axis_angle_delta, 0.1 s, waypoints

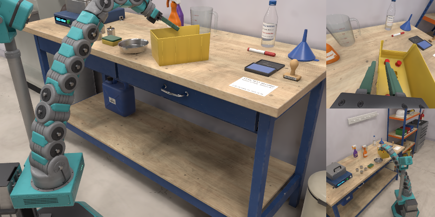R 622 365 779, 78 17 -61, 22 -98 2, 28. Camera 527 -1165 1194, 1 88 -48, 100 -3 -3

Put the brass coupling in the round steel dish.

position: -2.2 -3.1 2.3; rotation: 0.64 -0.77 0.02 1.7; gripper: 4.8
